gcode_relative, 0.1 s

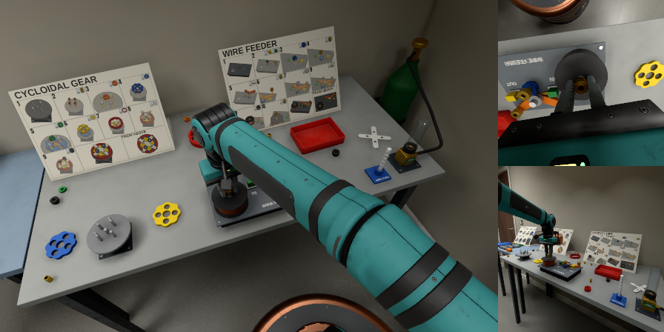R 470 178 110, 0 0 -100, -19 98 0, 24. Camera 16 186 734, 64 -10 -76, -22 -97 -6

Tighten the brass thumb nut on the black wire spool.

G91 G1 X0.0 Y0.0 Z0.0 A0.1 B-0.1 C-12.1 S0.2
